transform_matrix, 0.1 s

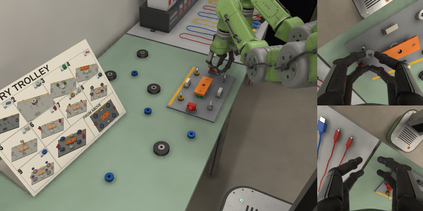R 374 -421 83, 0 1 -100, -54 84 1, 34, tips 18 -25 146, 18 25 146, -18 24 146, -18 -24 147. L 404 -239 71, 0 0 -100, 50 87 1, 16, tips 18 15 146, 18 -17 146, -18 -6 143, -18 6 142. Base. Camera 203 726 785, 31 -65 -69, -90 -44 0
right matrix: -0.843 -0.537 -0.002 0.374 -0.537 0.843 0.012 -0.421 -0.005 0.011 -1.000 0.083; gripper: 0.034; thumb: 0.018 -0.025 0.146; index: 0.018 0.025 0.146; middle: -0.018 0.024 0.146; ring: -0.018 -0.024 0.147
left matrix: -0.867 0.499 0.004 0.404 0.499 0.867 0.004 -0.239 -0.001 0.006 -1.000 0.071; gripper: 0.016; thumb: 0.018 0.015 0.146; index: 0.018 -0.017 0.146; middle: -0.018 -0.006 0.143; ring: -0.018 0.006 0.142
base: 0.000 0.000 0.000

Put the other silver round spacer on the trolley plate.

right matrix: -0.843 -0.538 -0.005 0.364 -0.538 0.843 0.003 -0.436 0.003 0.005 -1.000 0.084; middle: -0.018 0.025 0.146
left matrix: -0.858 0.514 -0.002 0.392 0.514 0.858 -0.006 -0.253 -0.001 -0.006 -1.000 0.068; gripper: 0.001; thumb: 0.018 0.005 0.142; index: 0.018 -0.002 0.140; middle: -0.018 -0.002 0.141; ring: -0.018 0.002 0.140
